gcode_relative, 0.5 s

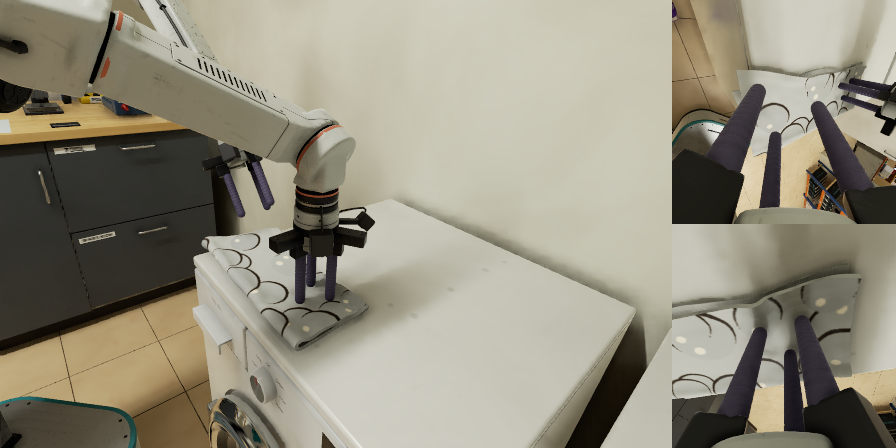R 713 82 29, 0 0 -100, 98 -20 0, 40. L 565 280 85, 44 -36 -82, 70 -43 57, 63. Camera 777 -424 406, -6 90 -44, 99 10 6

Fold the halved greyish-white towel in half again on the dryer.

T1 G91 G1 X0.1 Y0.4 Z-0.1 A0.0 B0.0 C0.0 S40.3
T2 G91 G1 X-2.8 Y26.2 Z-11.7 A-4.3 B-9.3 C-5.7 S66.1
